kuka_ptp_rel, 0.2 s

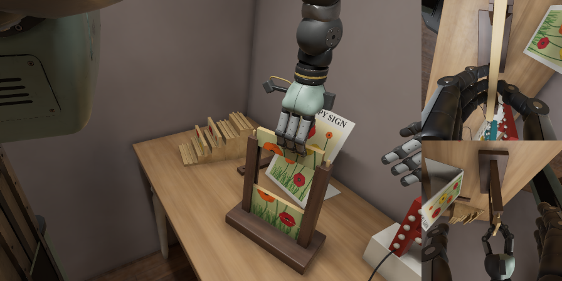R joints 104 13 -142 53 -33 75 -63, 627 -113 1130, -38 48 -79, -78 -62 0, 126, tips 0 -75 145, 23 74 147, 0 74 147, -23 74 147. L joints 103 12 -115 98 -67 10 26, 502 29 1073, 0 0 -100, 86 51 0, 7, tips 0 14 145, 23 -10 147, 0 -10 147, -23 -10 147. Torso joints 907. Base. Camera 173 -411 1399, 24 82 -53, 96 -28 0

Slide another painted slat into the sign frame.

L: PTP_REL {A1 -0.56, A2 -0.09, A3 -0.24, A4 -0.18, A5 0.28, A6 -0.51, A7 -0.09}
L: GRIP(0.0)
